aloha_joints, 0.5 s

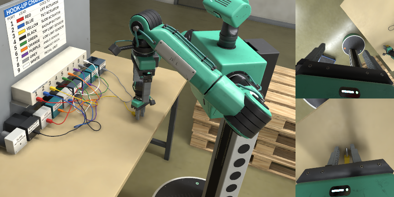R joints 17 64 -58 131 45 -81 -64, 322 -289 817, 0 0 -100, 81 59 0, 32. L joints 131 52 -94 95 119 -115 48, 505 318 1404, 0 0 -100, 0 -100 0, 110. Torso joints 718. Base. Camera 753 1182 1968, -25 -79 -56, -96 25 8
[2.279, 0.913, -1.636, 1.657, 2.075, -2.012, 0.846, 1.00, 0.294, 1.118, -1.008, 2.287, 0.794, -1.411, -1.120, 0.29, 0.718, 0.000, 0.000, 0.000]

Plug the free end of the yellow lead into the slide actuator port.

[2.279, 0.912, -1.636, 1.656, 2.075, -2.012, 0.845, 1.00, 0.348, 1.242, -0.903, 2.211, 1.232, -1.305, -1.350, 0.29, 0.718, 0.000, 0.000, 0.000]
